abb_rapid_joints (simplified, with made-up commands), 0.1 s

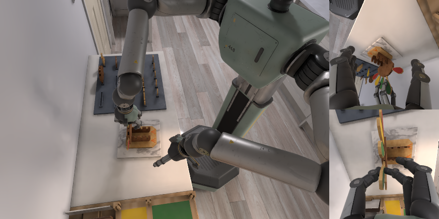R joints 104 8 -125 77 -72 18 5, 589 -122 199, -3 -18 -98, -88 48 -6, 1, tips 0 -13 145, 23 35 147, 0 6 143, -23 34 147. L joints 93 43 -110 112 -47 -1 -9, 503 86 184, 10 -41 -90, 97 24 0, 126, tips 0 76 145, 23 -74 147, 0 -74 147, -23 -74 147. Torso joints 834. Base. Camera 725 344 954, -34 -48 -81, -84 53 4
T_ROB_R: MoveAbsJ [104.2,8.4,-124.5,76.7,-71.7,18.2,4.7], v10, fine, tool0;
T_ROB_R: g_MoveTo 0.7;
T_ROB_R: Set_thumb [0.0,-12.8,145.0];
T_ROB_R: Set_index [23.0,35.0,147.0];
T_ROB_R: Set_middle [0.0,5.7,142.8];
T_ROB_R: Set_ring [-23.0,34.4,146.8];
T_ROB_L: MoveAbsJ [93.4,43.2,-110.4,112.2,-47.3,-0.7,-9.4], v10, fine, tool0;
T_ROB_L: g_MoveTo 126.1;
T_ROB_L: Set_thumb [0.0,75.7,144.9];
T_ROB_L: Set_index [23.0,-74.1,146.5];
T_ROB_L: Set_middle [0.0,-74.1,146.5];
T_ROB_L: Set_ring [-23.0,-74.1,146.5];
Set_torso [834.5];
Set_base [0.0,0.0,0.0];

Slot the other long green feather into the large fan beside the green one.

T_ROB_R: MoveAbsJ [103.9,8.4,-124.7,76.4,-71.5,18.1,4.5], v30, fine, tool0;
T_ROB_R: g_MoveTo 0.0;
T_ROB_R: Set_thumb [0.0,-5.7,142.2];
T_ROB_R: Set_index [23.0,34.7,146.9];
T_ROB_R: Set_middle [0.0,-2.0,139.2];
T_ROB_R: Set_ring [-23.0,34.1,146.8];
